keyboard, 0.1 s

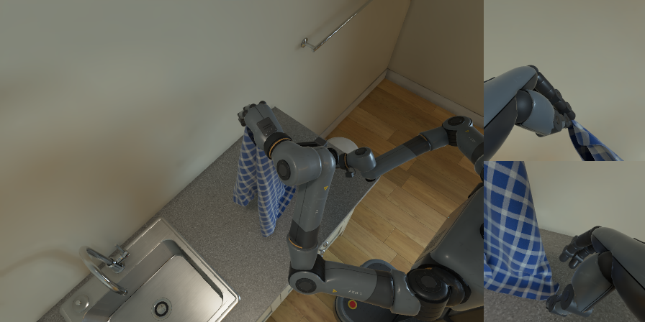R 151 1233 639, -52 81 -27, -72 -25 64, 56, tips 17 11 123, 27 83 125, 6 83 125, -16 83 121. L -42 685 527, -34 74 58, 37 67 -64, 0, tips 13 -43 123, 23 -47 124, 6 -49 126, -13 -47 121. Camera 2276, -9 86 50, 99 11 0

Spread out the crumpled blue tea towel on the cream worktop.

R> d1 r3 s3 k2 e2 j3 x1 L> d3 r6 w5 q1
